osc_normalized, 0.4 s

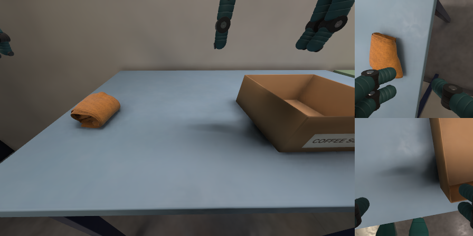R 411 -81 178, 0 -1 -100, 1 -100 1, 104, tips 0 -61 146, 12 60 147, -12 60 147. L 371 390 152, 10 -37 -92, -22 90 -38, 41, tips 0 29 146, 12 -28 147, -12 -28 146. Base. Head 9 37. Camera 190 13 189, 79 12 -61, 15 -99 0

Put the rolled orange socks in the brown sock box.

[0.038, 0.623, -0.029, 0.001, 0.001, -0.035, -0.70, 0.000, -0.006, 0.000, 0.000, 0.014, 0.000, 0.000, 0.006, 0.000, -0.314, 0.475, 0.163, 0.371, 0.095, -0.004, 0.35, 0.000, 0.000, 0.000, 0.000, 0.000, 0.000, 0.000, 0.000, 0.000, 0.000, 0.000, 0.000, 0.000, 0.000]
